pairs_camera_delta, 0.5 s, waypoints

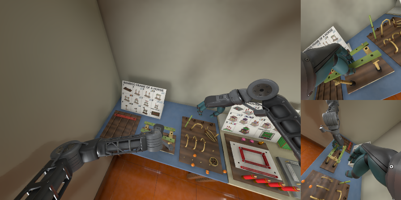R 286 73 511, 1 65 76, -94 -25 22, 36, tips 15 21 124, 24 73 126, 7 72 126, -10 40 66. L 58 233 658, 0 64 77, -27 74 -62, 16, tips 15 -30 125, 24 -61 126, 6 -62 125, -10 -42 58. Base. Camera 856, 0 -65 -76

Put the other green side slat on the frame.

R: position x=+0 y=+0 z=+0 grip=-1 thumb thumb_x=+0 thumb_y=+0 thumb_z=+0 index index_x=+0 index_y=+0 index_z=+0 middle middle_x=+0 middle_y=+0 middle_z=+0 ring ring_x=+0 ring_y=+0 ring_z=+0 | L: position x=-1 y=+1 z=+1 rotation rx=+0.0 ry=+0.1 rz=-0.7 grip=-15 thumb thumb_x=+1 thumb_y=-8 thumb_z=-2 index index_x=-1 index_y=+5 index_z=-2 middle middle_x=+0 middle_y=+2 middle_z=-1 ring ring_x=+0 ring_y=+0 ring_z=+0
